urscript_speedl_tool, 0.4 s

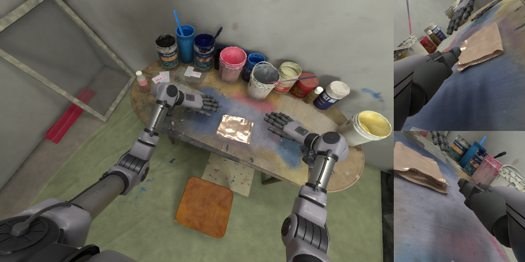R 377 688 299, -20 94 26, -57 -33 75, 30, tips 56 104 74, 30 143 97, 5 154 102, -20 144 97, -44 122 85. L 14 680 412, 27 96 1, -96 27 -3, 29, tips 56 -104 74, 30 -143 97, 5 -153 102, -20 -144 98, -44 -122 85. Base. Camera 1197, 0 91 42, 100 0 0

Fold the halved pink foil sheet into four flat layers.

speedl(in_tool([0.000, 0.000, 0.000, 0.00, 0.00, 0.00]), a=5) # right
rq_move(176) # right
set_thumb([0.000, 0.000, 0.000]) # right
set_index([0.000, 0.000, 0.000]) # right
set_middle([0.000, 0.000, 0.000]) # right
set_ring([0.000, 0.000, 0.000]) # right
set_little([0.000, 0.000, 0.000]) # right
speedl(in_tool([-0.015, 0.009, -0.003, 0.00, 0.00, 0.00]), a=5) # left
rq_move(177) # left
set_thumb([0.000, 0.000, 0.000]) # left
set_index([0.000, 0.000, 0.000]) # left
set_middle([0.000, 0.000, 0.000]) # left
set_ring([0.000, 0.000, 0.000]) # left
set_little([0.000, 0.000, 0.000]) # left
set_base([0.000, 0.000, 0.000])
